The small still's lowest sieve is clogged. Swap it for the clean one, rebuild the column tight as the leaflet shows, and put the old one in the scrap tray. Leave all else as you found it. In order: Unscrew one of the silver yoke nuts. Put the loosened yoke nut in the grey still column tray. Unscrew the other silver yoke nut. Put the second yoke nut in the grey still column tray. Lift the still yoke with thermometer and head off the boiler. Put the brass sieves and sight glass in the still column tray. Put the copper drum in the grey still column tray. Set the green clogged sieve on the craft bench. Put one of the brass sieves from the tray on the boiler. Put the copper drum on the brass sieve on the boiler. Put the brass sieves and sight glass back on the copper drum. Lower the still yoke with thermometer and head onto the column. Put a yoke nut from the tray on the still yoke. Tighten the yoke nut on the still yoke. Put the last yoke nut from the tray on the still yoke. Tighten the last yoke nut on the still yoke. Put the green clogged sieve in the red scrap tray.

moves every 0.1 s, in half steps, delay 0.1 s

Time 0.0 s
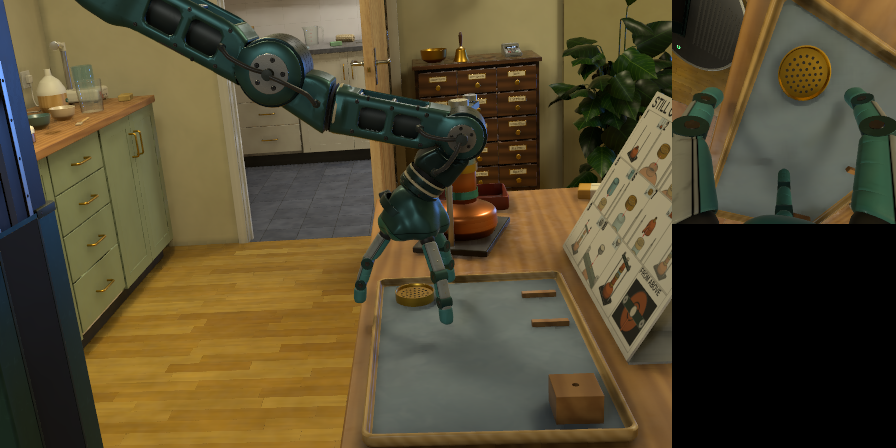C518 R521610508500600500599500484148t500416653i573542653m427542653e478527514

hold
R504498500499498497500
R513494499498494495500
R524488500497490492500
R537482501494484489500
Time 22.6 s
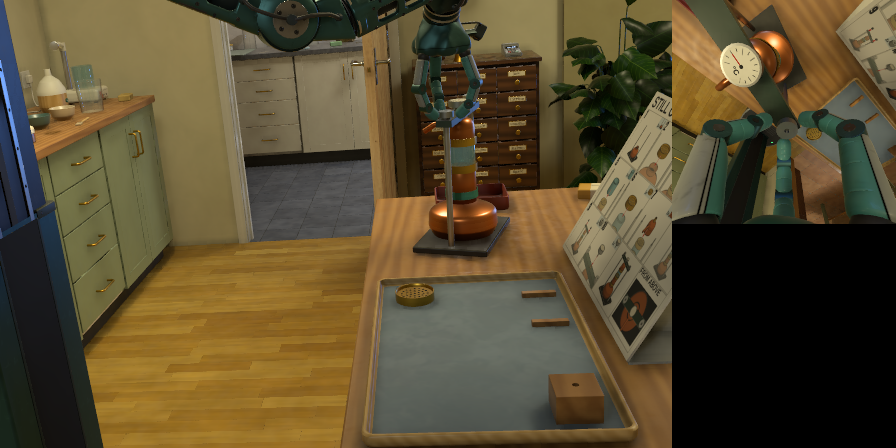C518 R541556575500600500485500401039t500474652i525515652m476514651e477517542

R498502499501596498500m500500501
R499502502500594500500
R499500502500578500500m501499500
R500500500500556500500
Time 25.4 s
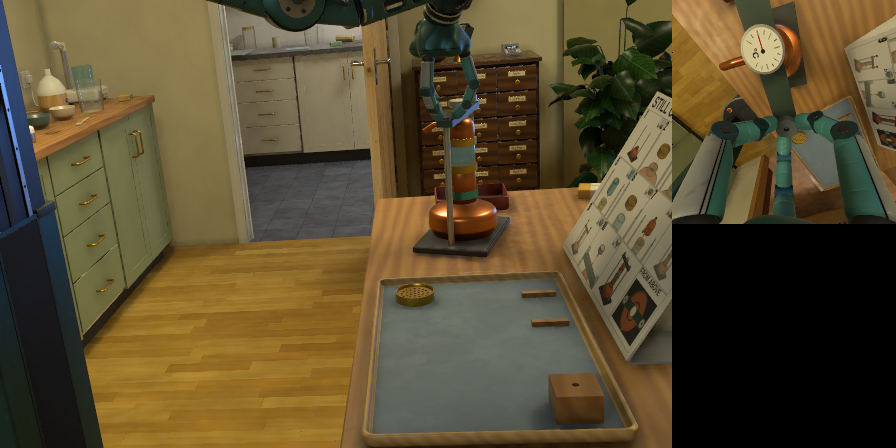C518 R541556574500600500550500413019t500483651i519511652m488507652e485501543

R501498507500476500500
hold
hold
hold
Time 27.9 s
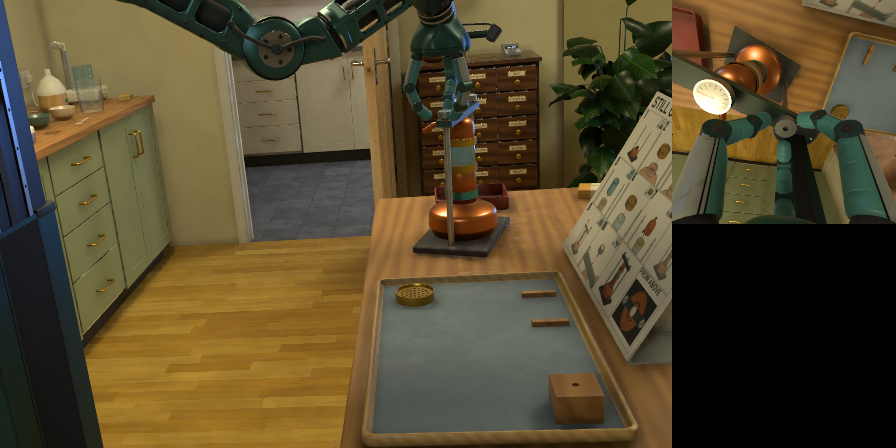C518 R541556575500600500444500417037t500474652i523513652m477513652e472524543

R499500502500560500500
R499500502498538499500
R498500499498518499500
hold
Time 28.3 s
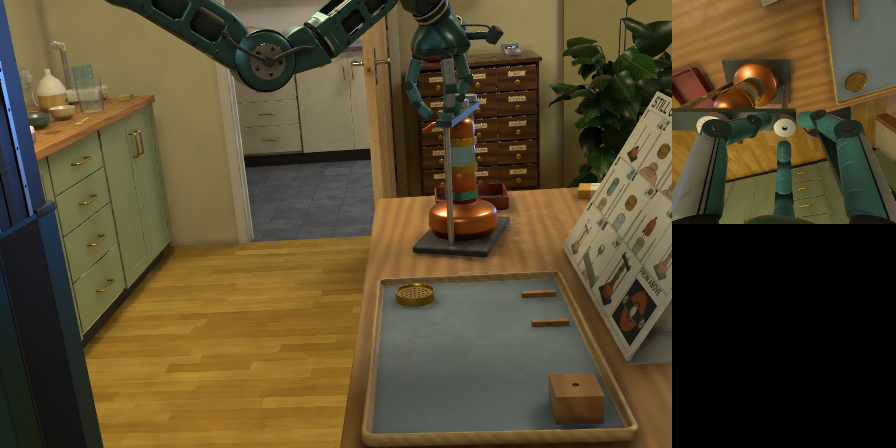C518 R541556575500600500417500444037t500474652i523513652m477513652e469526546

hold
hold
R504500500t500505500i496498500m503498500
R507498499
R505498498t500505500i496497500m503498500
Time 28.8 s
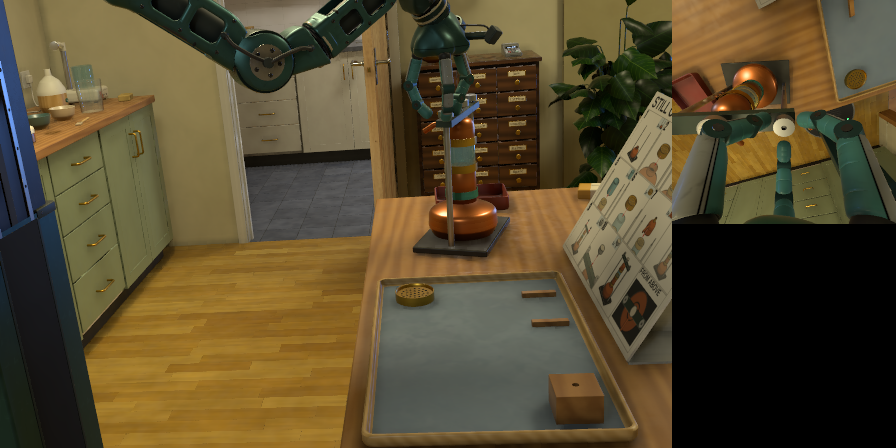C518 R541556575501600500417500444033t500476652i522512653m478513652e470526546

Rt500505500i496497500m503498500
Rt500505500i496497500m503498500
R500500500500498500500t500505500i499500500m503498501
R498500499500486500500t500499500m503498501
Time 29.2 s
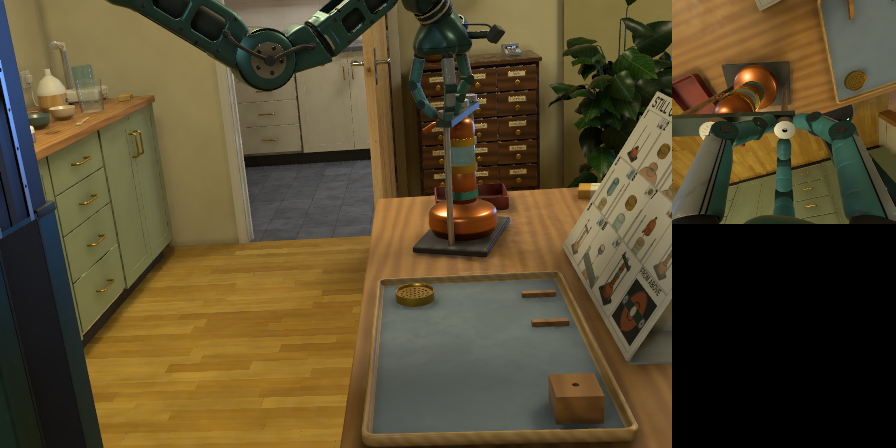C518 R542556575501600500417500444024t500481653i518511653m482510652e470525546

R496502498500470500500m504498500
R496502498499450502500t500499499m505497499
R498500499499436502500m505497499
R500498500502428501500t500504498i496498498m503498498
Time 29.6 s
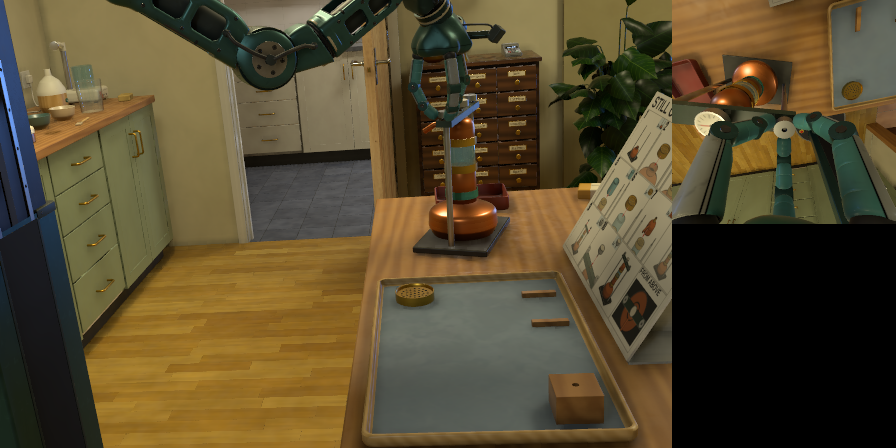C518 R541556575500600499434500425024t500479653i519511653m485509653e472523544

R502498501502428501500t500509497i489494495m508496496
R504500500502428501500t500513494i483490491m513493492
R504500502500428500500t500514494i482489490m515492491
R502498501501428498500m515491491
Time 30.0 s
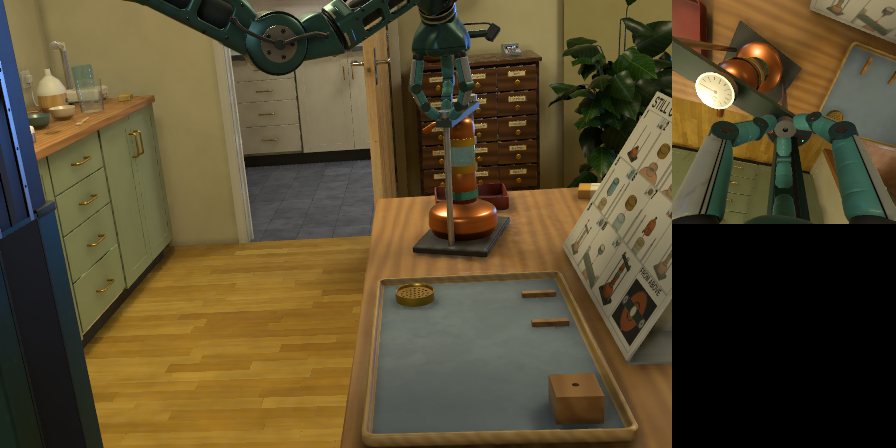C518 R541556574500600500481500402020t500482652i518510652m486508652e478516542

R502498501500428500500t500512495i483490491
R502498501500426500500
R504498502500428500500
R503498503500442500500
